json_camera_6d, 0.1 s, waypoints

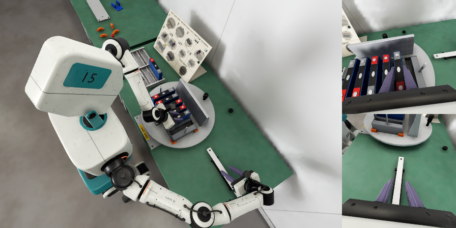R 305 308 1011, -33 -11 94, 87 -43 26, 44. L 44 19 1042, 51 6 86, 49 80 -34, 27. Base. Camera 1096, 6 -43 -90
{"right": {"position": [0.305, 0.308, 1.011], "rotation": [-0.369, -0.898, -0.240, 0.868, -0.425, 0.257], "gripper": 0.044}, "left": {"position": [0.044, 0.019, 1.042], "rotation": [0.707, -0.596, -0.380, 0.492, 0.801, -0.342], "gripper": 0.027}, "base": [0.000, 0.000, 0.000]}

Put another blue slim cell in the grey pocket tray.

{"right": {"position": [0.305, 0.307, 1.010], "rotation": [-0.369, -0.898, -0.240, 0.868, -0.425, 0.257], "gripper": 0.044}, "left": {"position": [0.043, 0.023, 1.050], "rotation": [0.706, -0.596, -0.381, 0.491, 0.801, -0.343], "gripper": 0.037}, "base": [0.000, 0.000, 0.000]}
